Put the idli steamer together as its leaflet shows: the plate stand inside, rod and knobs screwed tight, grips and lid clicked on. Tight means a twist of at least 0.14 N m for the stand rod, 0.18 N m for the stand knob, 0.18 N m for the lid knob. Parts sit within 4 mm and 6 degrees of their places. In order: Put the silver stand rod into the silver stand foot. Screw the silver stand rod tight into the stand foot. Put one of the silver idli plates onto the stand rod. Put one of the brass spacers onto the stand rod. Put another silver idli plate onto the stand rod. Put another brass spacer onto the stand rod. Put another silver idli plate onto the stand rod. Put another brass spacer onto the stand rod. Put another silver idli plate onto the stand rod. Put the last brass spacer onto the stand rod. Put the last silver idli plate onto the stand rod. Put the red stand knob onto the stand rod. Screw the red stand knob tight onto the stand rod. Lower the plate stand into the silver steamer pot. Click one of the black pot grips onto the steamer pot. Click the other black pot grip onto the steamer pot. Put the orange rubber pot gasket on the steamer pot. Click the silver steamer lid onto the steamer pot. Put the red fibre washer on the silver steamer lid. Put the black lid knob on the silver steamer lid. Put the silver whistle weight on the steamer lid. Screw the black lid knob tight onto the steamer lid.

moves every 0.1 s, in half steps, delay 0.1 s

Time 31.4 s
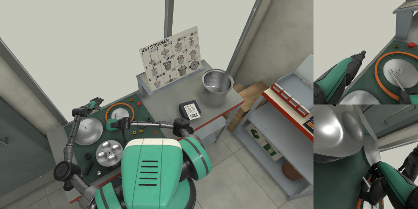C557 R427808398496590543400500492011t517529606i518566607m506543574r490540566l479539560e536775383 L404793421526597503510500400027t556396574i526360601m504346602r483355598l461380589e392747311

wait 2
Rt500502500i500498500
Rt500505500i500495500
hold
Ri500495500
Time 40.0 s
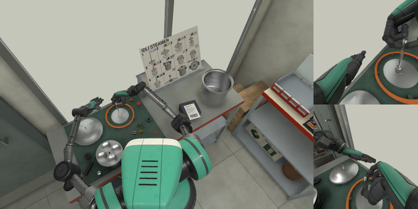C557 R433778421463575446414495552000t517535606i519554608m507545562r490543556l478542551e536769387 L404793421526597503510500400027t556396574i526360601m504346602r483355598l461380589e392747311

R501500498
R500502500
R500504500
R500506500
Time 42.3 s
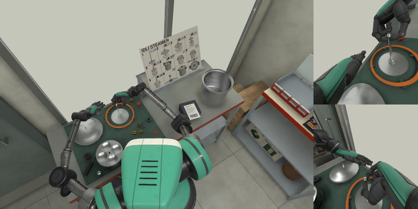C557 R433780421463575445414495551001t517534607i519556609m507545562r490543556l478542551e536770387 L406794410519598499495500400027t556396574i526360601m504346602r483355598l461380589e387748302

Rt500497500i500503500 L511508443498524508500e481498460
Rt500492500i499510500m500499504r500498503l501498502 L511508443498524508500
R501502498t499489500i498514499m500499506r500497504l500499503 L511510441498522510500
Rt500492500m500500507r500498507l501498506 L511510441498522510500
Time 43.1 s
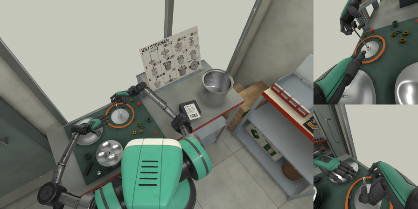C557 R434779423463575445414495551019t517523607i517571607m507544573r490540564l478540557e536769387 L410798387504600494465496406027t556396574i526360601m504346602r483355598l461380589e381748286

R516478527r500500502 L510508450497520507500
R511442518503500499500l501500501 L508508453498518508500
R504412511503496499500 L508506459498516508500
R498422505508486497500 L505502476
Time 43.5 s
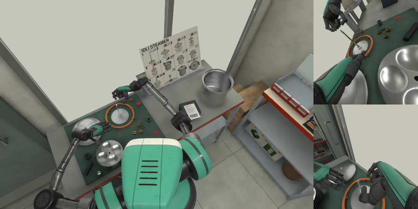C557 R437767428464576446414495550019t517523607i517570607m507544574r490540566l479540559e534762390 L411800375496600493452492413027t556396574i526360601m504346602r483355598l461380589e379747277

R495456506511478494500l500499501
R493476510513474495500
R491482509513474495500
R492488507515472496500
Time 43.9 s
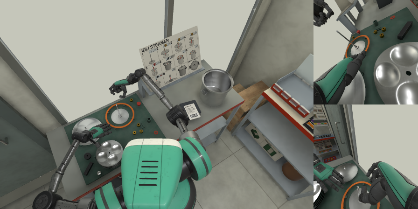C557 R436761430475581447407494536019t517523607i517570607m507544574r490540566l479539560e529754392 L411800374496600492451491413027t556396574i526360601m504346602r483355598l461380589e379747277

R492494507516472494500
R492498507516472494500
R492502507516472494500
R492512507515474496500
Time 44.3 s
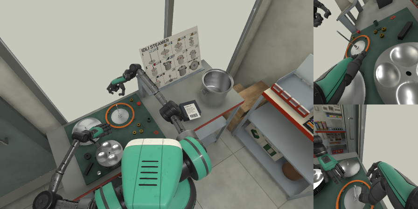C557 R435761431489587452401496515019t517523607i517570607m507544574r490540566l478539560e518742392 L411800374496600492451491413027t556396574i526360601m504346602r483355598l461380589e379747277

R495520506512480497500
R499516502508488497500e455440473
Re476466485 Le497492501
hold
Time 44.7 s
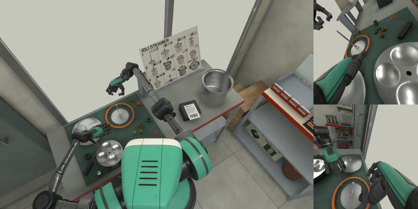C557 R434764432497590457400497501019t517523607i517570607m507544574r490540566l479539560e506726387 L411800374496600492451491413027t556396574i526360601m504346602r483355598l461380589e379746277

R502502501
hold
R500500500
hold
R501500498e491490496
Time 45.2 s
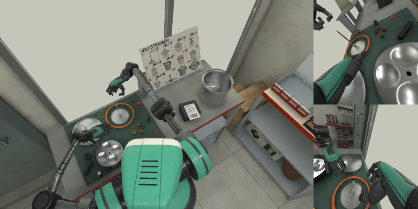C557 R434764432497591458400498502019t517523607i517570607m507544574r490540566l478539560e506726387 L411800374496600492451491413027t556396574i526360601m504346602r483355598l461380589e379746277

R501502498503498499500e491486491
hold
R501500498500500500500
hold
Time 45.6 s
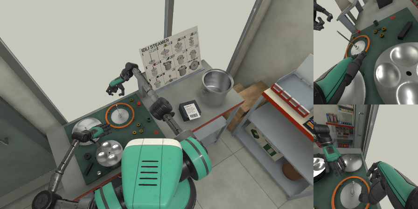C557 R434764432498591459400498501019t517523607i517570607m507544574r490540566l479539560e505724386 L411800374496600492451491413027t556396574i526360601m504346602r483355598l461380589e379746277

hold
hold
Rt500499502i500503504m499500502
Rt501491511i500512514m499502518
Rt500479517i501525517m498516538
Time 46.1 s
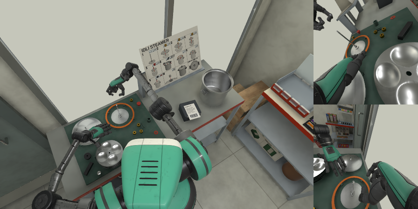C557 R434765432498591458400498501019t517523607i517571609m506544575r490540566l478539560e505724385 L411800374496600492451491413027t556396574i526360601m504346602r483355598l461380589e379746277

Rt500470513i504528511m500548546
Rt498475504i506520502m501558530
Ri506509499m502538511
Rt498494499m501520500
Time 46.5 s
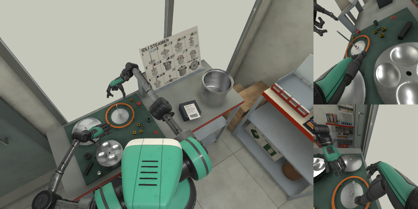C557 R434765432498591458400498501086t517494624i520603625m505586625r490540566l479539560e505724385 L411800374496600492451491413027t556396574i526360601m504346602r483355598l461380589e379746277

hold
Rt500501501i500499501m500501500
R499506502t500513502i500493501m500492500e521538516
R500516500500504500500t500511501i500488501m500488500e549582533
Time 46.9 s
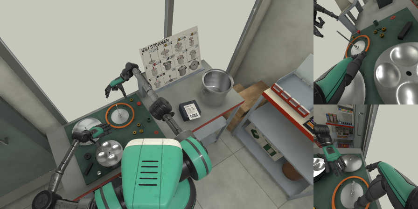C557 R434765432498591458400498501096t515488623i524605625m506605625r490540566l478539560e505724385 L411800374496600492451491413027t556396574i526360601m504346602r483355598l461380589e379746277

R505528498501506498500t500512500i500487500m500489499e553586529
R506530496500506500500t500507500i500489500m500488500
R505544494501510498500i500489500m500488500
R503556493503512499500t500503498i500488500m500488500
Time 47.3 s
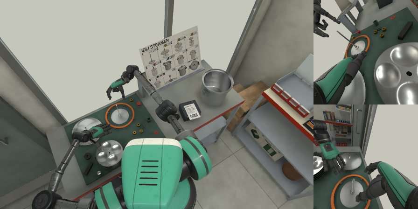C557 R435770432496591459400498505069t515504625i524588626m506588625r490540566l479539560e516742391 L411800374496600492451491413027t556396574i526360601m504346602r483355598l461380589e379746277

R505564494503514499500t500509500i500489500m500488500
R506564496503514499500t500512500i500488500m500488500
R506566496503514499500t500512500i500495500m500493500
R505564494503514499500t500510500i500494500m500495500
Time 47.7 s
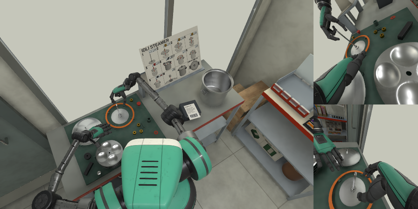C557 R436782431494592461401499514048t515511625i524575626m506574625r490540566l479539560e522752391 L411800374496600492451491413027t556396574i526360601m504346602r483355598l461380589e379746277

R505564494503514497500t500510500m500497500
R505560494503512497500t500504499i500495499m500496499r500500499l500500499
R504548495503510499500t501519495i499488497m500489496r500500497l501501498
R503532497502508501500t500502500i500499500m500500501r501500500l501500500
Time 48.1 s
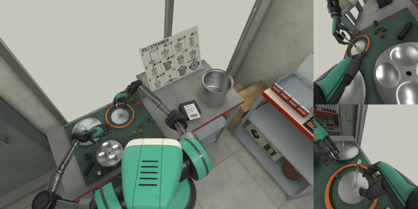C557 R437797430491593465403500525029t515524624i524567625m506567625r490540566l478539559e528763388 L411800374496600492451491413027t556396574i526360601m504346602r483355598l461380589e379746277

R503516499t501510498i499497499m500497499r500500499l501500500
Rt499493502i500506501m500506502r500500502l500500501
hold
Ri501504501m500504501r500500501
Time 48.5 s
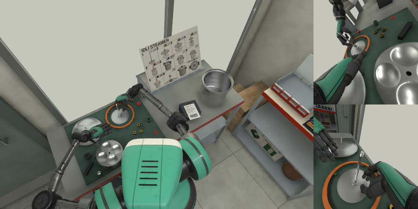C557 R437800430490593465404500528018t516532623i523564624m506565624r490540565l479539559e529765388 L411800374496600492451491413027t556396574i526360601m504346602r483355598l461380589e379746277

hold
hold
R490510484500476500500 L509510513
R480522471500452500500 L516520527500502500500
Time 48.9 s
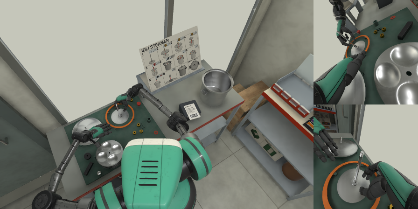C557 R437800429490593465403500526028t515525624i524568625m506569625r490540566l479539559e529765388 L411800375496600492451491413027t556396574i526360601m504346602r483355598l461380589e379746277

R482520468500444500500 L521528536
R490512473501450498500 L521528540
R497502483501470498500 L525530542500500500500
R499498493500488500500 L525528538
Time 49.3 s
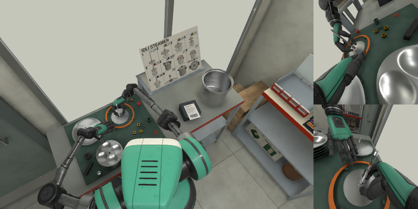C557 R434804423505593464401500488028t515525624i524568625m506569625r490540566l479539559e513755386 L417807384496600492450491414027t556396574i526360601m504346602r483355598l461380589e382750287

L518528528
L511524518
L506516507
R501500498 Lm500501501
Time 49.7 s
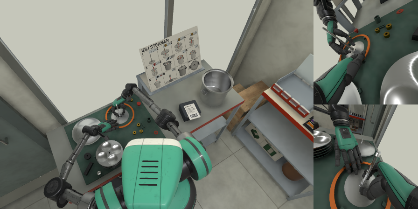C557 R434804423505593464401500486028t515525624i524568625m506569625r490540566l479539559e512754386 L419812388496600492450491414028t556396574i526360601m504345600r483355598l461380589e384752292

Lm500502501
hold
Lm501502502
hold
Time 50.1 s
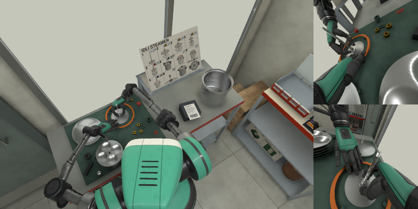C557 R434804423505593464401500486028t515525624i524568625m506569625r490540566l479539559e512755386 L419812388496600493450492414028t556396574i526360601m504345599r483355598l461380588e384753292

Rt500505500i500496500m500495500 Li501497495
R500500500500502500500m500490500 Li501496495
Rt500505500i500495500m500495500 Lm501503503
R502500501500502500500t500504500i500495500m500495500 Li500497496m501503504
Rt500503500i500495500 Li500500499
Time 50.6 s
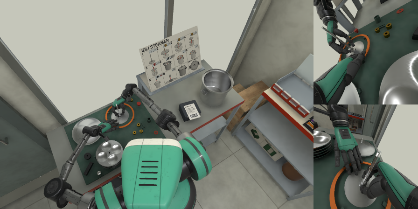C557 R434804423505593464401500487017t515530624i524563625m506562625r490540566l479539559e513755386 L419812388496600493450492414029t556396574i527358599m504345599r483355598l461380588e384752292

R500500500500502500500t500504500
R501502498500506500500t501502499i499499499m500499499 Lm501504505
R503504499500514500500t501505498i499498499m500497498r500500498l500500498 Li500499499
R504504500500530500500t501510496i499495498m500495497r500500497 Li500496495m500505505
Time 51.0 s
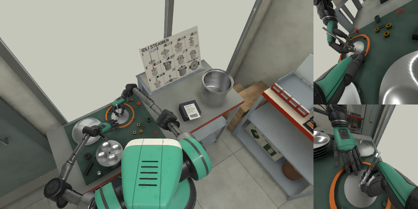C557 R434804423503593464400500491012t515533624i524560625m506560625r490540566l479539559e516758386 L419812388497600493450492414028t556396574i526361602m505345600r483355598l461379588e384752292

R506502501500548500500t501511497m500494498r500500497l501500497e580558503
R507502499500562500500i499494498r500500497 Lm500505505
R505500498500568500500i499493498r500500497l501501498
R504500495499568502500i499492498r500500497l500500498 L498502499m501505506
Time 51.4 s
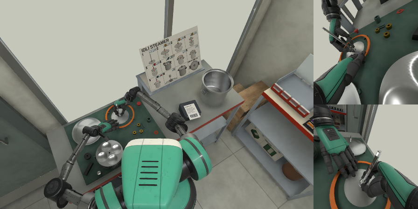C557 R435804423492594465402500521007t514536623i524560625m507557624r490540563l479539556e529767387 L420812388497600493450492414028t556396574i526360601m504346601r483355598l461379588e384753292

R504500495499568502500t502509497r500500497l500500498
R504500495499568502500t503510497m499496499l500500498
R502500495499568502500i498492497r500501497l500501498
R502502495498570499500
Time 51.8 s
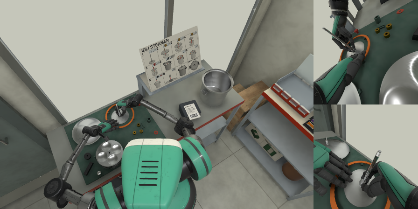C557 R435804422474593476429499571007t514536623i524560625m506557624r490540559l479540553e542776383 L419812388497600493450492414027t556396574i526360601m505347602r483355598l461379588e384753292

R500502496498570499500
R499500497500554500500t503511497r499501499l500501499
R498500499500526500500
hold
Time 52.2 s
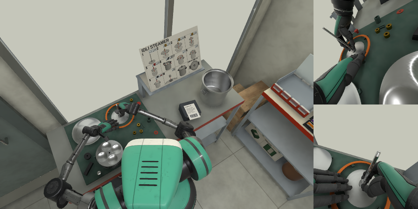C557 R435804422465593489465498594007t513536623i524559625m506556624r490541557l478541552e540780379 L419812388497600493450492414028t556396574i526360601m505347602r483355598l461379588e384753292

Rt504512496m500498499r500501499l500501499
R500500500
R501502498500516500500
R500502496499546502500t504509497i499493498m500499500r500501499
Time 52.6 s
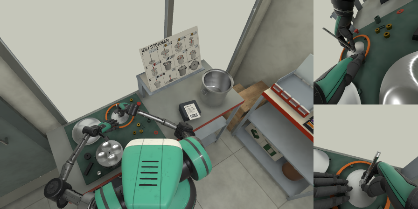C557 R435804422465593489467499594007t513536623i524559625m506556624r490542556l478542551e540780379 L420812388497600493450492414027t556396574i526360601m505347602r483355598l461379588e384753292

R500502496499568502500t504508498i499494498 Lm500504505
R498502495499574502500t504509497i498493498r500501500
R498502495500574500500t505511497m500498500e431504477
R497502497498574499500i498492497 Lm500503504
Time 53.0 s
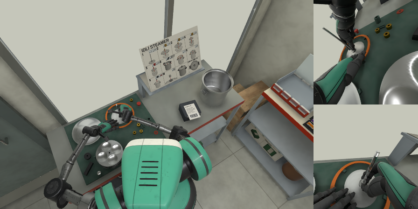C557 R435803422462592506514499599007t513535623i524559625m506556624r490543556l478542551e532783375 L419812388497600493450492414028t556396574i526360601m504346602r483355598l461379588e384753291

R496502498498576499500
R496502498498576499500t505510497i499493498m500499500 Lm500504505
R496502498498574499500t505510497i499495498e417462484
R496502500500574500500t505509497m501500500e423442500
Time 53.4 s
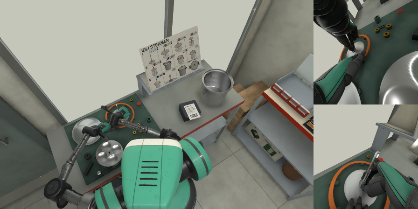C557 R435803421472593525568501573007t513535624i524558625m506556624r490543556l478542551e511779369 L419812388497600493450492414028t556396574i526360601m504346602r483355598l461379588e384753292

R498502504500560500500t505508498i499495498m500501500e441444504 Lm501504504
R500502504500530500500 Lm501505504
Rt506511497i499494498m500499500 Lm501504503
Rt505514496m500498500 Lm501503502
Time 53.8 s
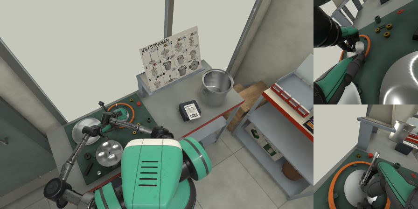C557 R435804422480593532585500553008t514534624i524558625m506557624r490543556l478542551e504772369 L419812388497600494450493414027t556396574i526360601m504348604r483355598l461379588e384752292

Ri499493498 Lm501503501
Rt502507498i499497499m500499500 Lm501502500
R501500503t500499500i499500500m500500499 Lm501501499
R502498505500478500500i500501500m500501500e530502525 Lm501503501
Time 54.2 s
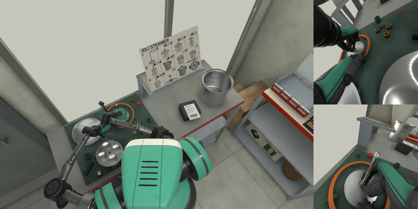C557 R435803422480593531585500553009t514533624i524559625m506556624r490543556l478542551e504772369 L419812388497600493450492414027t556396574i526360601m504347601r483355598l461379588e384753291

R501498507500440500500t500498500i500502500m500502500
R501498507500410500500i500502500m500503500e607528549 Lm501503502
R505502504498396499500t501498500i500503500m500503500 Lm501502501
R505502504500392500500t501494500i500506500m500509501r500498503l501498502 Lm500502503
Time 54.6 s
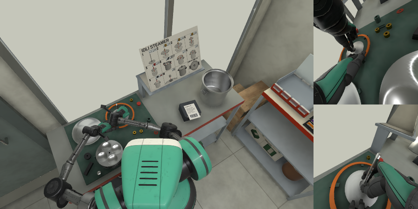C557 R434803423468593519552500586014t514531624i524561625m506559624r490543556l478542551e517775376 L419812388496600493450492414027t556396574i526359601m505347600r483355598l461379588e384753292

R502500505502392501500i500506500r500497504l500499503
R502500505502390501500t501497500r500498506l501498506 Lm500502504
R502498505500390500500i500502500r500499504l500499504
R499498506500394500500m500501500 Lm501503504
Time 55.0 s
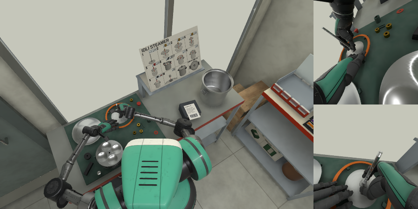C557 R435804423465593492476499597026t515526624i524567625m506567625r490540561l479540556e539776383 L419812388496600493450492414027t556396574i526359601m504347601r483355598l461379588e384753292

R497496507500402500500r500500502l500500502 Lm501504505
R497496507499406502500r500500502 Lm501503504
R497496507499408502500r500500502 Lm500503504
R495496506499410502500r500500502l500500501 Lm500504505
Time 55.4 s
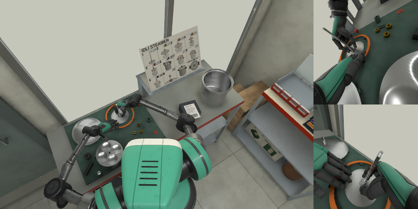C557 R435805423481594471418501557026t515526624i524567625m506568625r490540564l478540558e542769388 L419812388496600493450492414027t556396574i526359601m505347602r483355598l461379588e384753291

R494496504499422502500r500500502 Lm500503504
R496498500499440502500
R497500501499450502500l501499501 Lm500502503
R497500503500452500500
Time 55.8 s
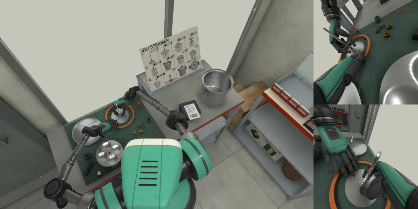C557 R435805423499593464400500503026t515526624i524567625m506568625r490540566l478539559e523760389 L419812388497600493450493414027t556396574i526359601m505347603r483355598l461379587e384753291

R497498501500464500500 Lm500502502
R498498499500482500500 Lm500501501
hold
Lm500502502
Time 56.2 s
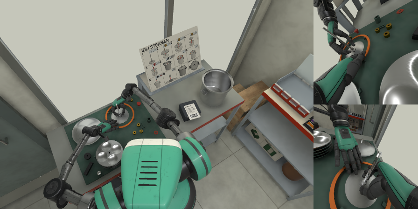C557 R434804423505593464401500486026t515526624i524567625m506568625r490540566l479539560e513753387 L419812388497600493450493414028t556396574i526359601m505346602r483355598l461379587e384753291

hold
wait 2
R500502500
hold
R502502501
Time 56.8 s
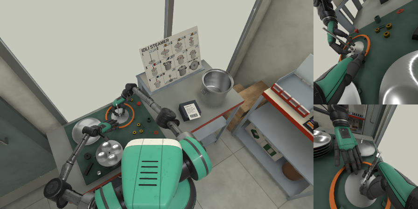C557 R434804423505593464401500486026t515526624i524567625m506568625r490540566l479539560e513753387 L419812388497600493450492414028t556396574i526359601m504346602r483355598l461379587e384753291

Lm500502503
hold
Rt500503500i500498500m500497500
R499498502502502501500t500505500i500496500m500495500 Lm500503503
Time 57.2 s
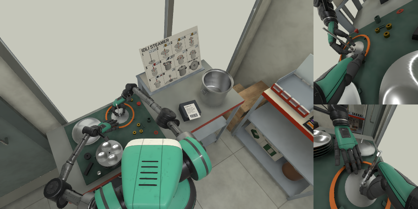C557 R435805423505593464401500486025t515527624i524567625m506567625r490540566l479539560e513753387 L419812388497600493450492414028t556396574i526359601m504346602r483355598l461378587e384753291

Lm500504504
R501500503501502498500t500504500i500496500m500495500 Lm500503503
R499500502500502500500t500504500i500496500m501500500 Lm500502502
R500500500500502500500t500504500i500496500m500500499 Ll500500499
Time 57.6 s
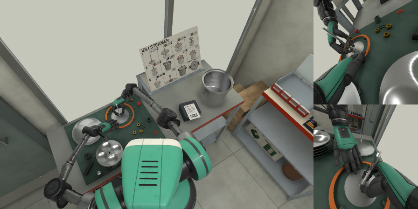C557 R434804423505593465401501488016t515532624i524562625m506563626r490540566l479539560e514753387 L419812388497600493450492414028t556396574i526359601m504347602r483355598l461378587e384753291

R502500501500504500500t500501499i500501500m500498499
R502500501500510500500t500504498i499499499m500496499r500500498l500501498e529512509
R502502501500522500500t501506498i499498499m500495499r500500497l501500497e550524512 Ll500500499
R504502500500542500500t500503499m500498499r500500497l501500497 Ll499497496
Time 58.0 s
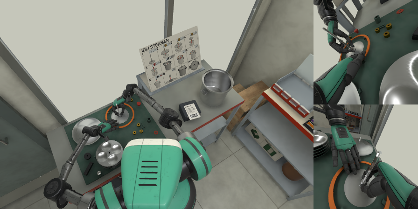C557 R434804423503594465400501493012t515535623i523561625m507561624r490540565l479539558e517755388 L419812388497600493450492414028t556396574i526359601m504346601r483355598l461380589e384753291

R507502499500560500500t501504499m499497499r500500497l500500497 Lm500503503
R508502497499568502500t501506499i500497499r500500497
R506502496499570502500t501507498i500496499m500498500r500500497l500500498
R504502495499572502500t502507498i499495498m500498500r500500497l501501498
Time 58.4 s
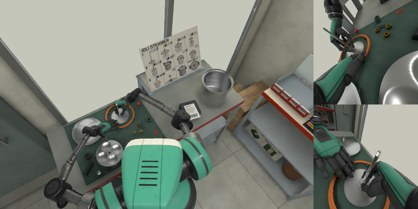C557 R435804423485594468409500542008t514537623i524562625m506558623r490540561l479539555e539765390 L419812388497600493450492414028t556396574i526359600m504347602r483355598l461380589e384753291

R502502495499572502500t502508497i499494498m500498500l501501498 Lm500503503
R501504494499570502500i499493498r500501497l500501498
R501504494499570502500t503509497m500498500 Lm500503504
R501504494497572501500l500501498
